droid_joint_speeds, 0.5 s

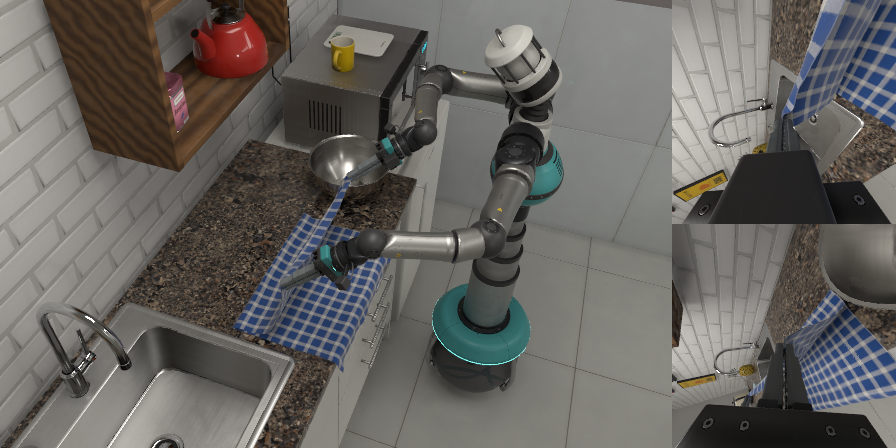R joints 97 -8 -90 94 38 -70 -10, 436 270 1138, 72 49 -49, -41 -28 -87, 2. L joints 79 92 -71 67 89 -40 -91, 446 686 1134, 77 34 -54, -49 -22 -84, 2. Torso joints 277. Camera 8 1523 2241, 25 -67 -70, -93 -36 0

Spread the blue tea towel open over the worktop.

[0.03, 0.00, 0.03, -0.01, 0.03, -0.01, -0.02, 1.00, 0.01, 0.01, 0.01, 0.01, -0.01, 0.00, 0.00, 1.00, 0.000]
